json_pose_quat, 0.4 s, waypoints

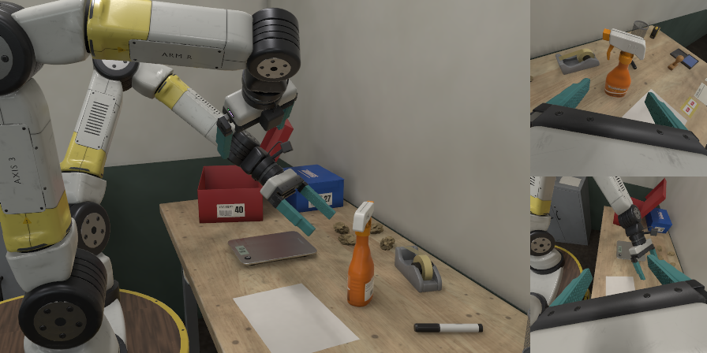R 423 -78 1315, 11 78 -62, 93 15 35, 110. L 623 59 1074, 54 -60 -59, -74 -67 1, 110. Camera 159 -941 1492, 31 91 -27, 95 -32 -2
{"right": {"position": [0.423, -0.078, 1.315], "rotation": [0.204, -0.527, -0.730, -0.384], "gripper": 0.110}, "left": {"position": [0.623, 0.059, 1.074], "rotation": [0.186, 0.815, -0.362, 0.411], "gripper": 0.110}}

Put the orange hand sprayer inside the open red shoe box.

{"right": {"position": [0.422, -0.078, 1.316]}, "left": {"position": [0.637, 0.044, 1.060], "rotation": [0.183, 0.815, -0.365, 0.411]}}
